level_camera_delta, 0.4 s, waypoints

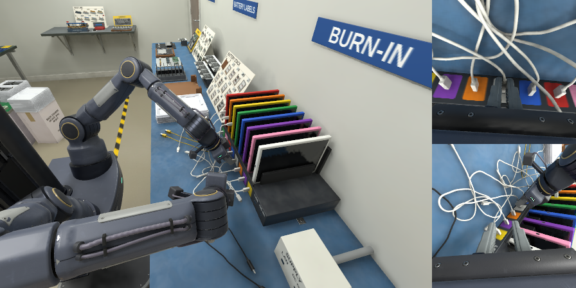R 15 463 361, 11 64 76, 9 -77 63, 27. L 67 573 584, 55 82 13, -24 1 97, 7. Base. Camera 607, 1 64 77, 100 -1 0

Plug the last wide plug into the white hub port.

R500500500 L507499501500500500497 B500500500
